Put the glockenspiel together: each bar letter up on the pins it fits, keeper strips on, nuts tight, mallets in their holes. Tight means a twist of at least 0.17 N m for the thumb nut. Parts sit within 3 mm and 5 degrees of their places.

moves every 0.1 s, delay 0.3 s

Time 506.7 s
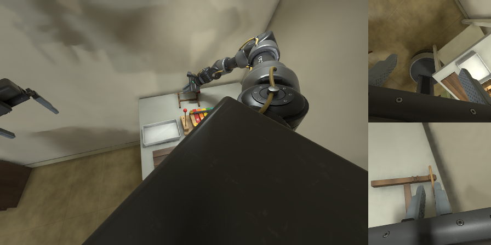C557 R498657421433572517488467594017e574561372 L381582303500600500566500575110e386508242 E451557

R500505501
R500504501
hold
hold
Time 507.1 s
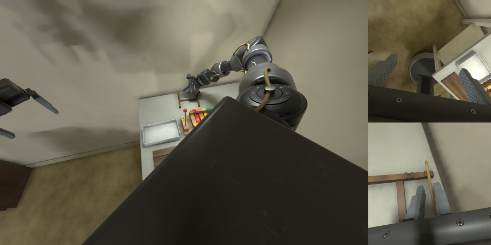C557 R498662423433572517489467594017e569565373 L381581303500600500566500575110e386508242 E451557

hold
R500500500
R500501501
R501503502
R501505502
R500507502
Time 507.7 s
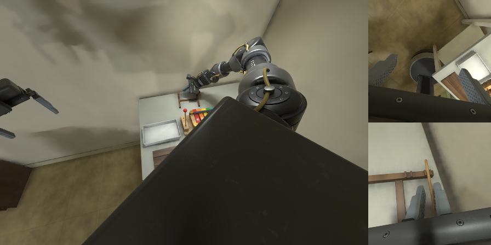C557 R498663424433572517489467594017e568566373 L381581303500600500566500575110e386508242 E451557

R500508502
R500507502
R500505502
R500504502
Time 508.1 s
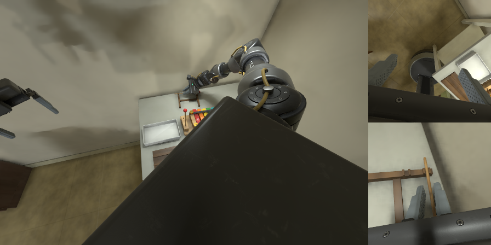C557 R498665425433572517489467594017e567568373 L381581303500600500566500575110e386508242 E451557

R500503501
hold
hold
hold
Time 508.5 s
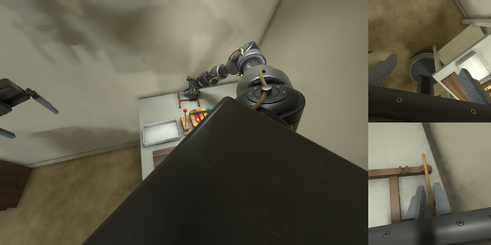C557 R498668426433572517489467594017e565570373 L381582303500600500566500575110e386508242 E451557

R500499500500500500493
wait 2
R500500500500500500496
R500500500500500500497
R500500500500500500497
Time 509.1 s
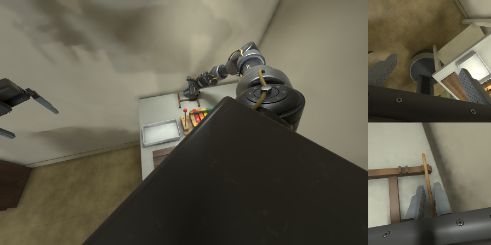C557 R498668426433572517489467594012e564571373 L381581303500600500566500575110e386508242 E451557

hold
hold
R500500500500500500504
hold
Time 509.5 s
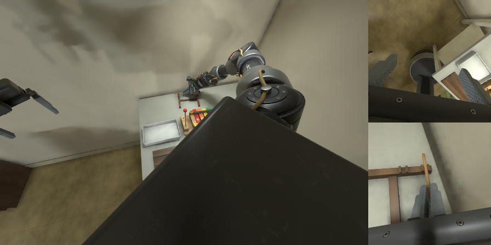C557 R498668426433572517489467594005e564571373 L381581303500600500566500575110e386508242 E451557

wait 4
R500499500
hold
R500498500
R500497499
R500496499
R500496499
R500496499
R500496499
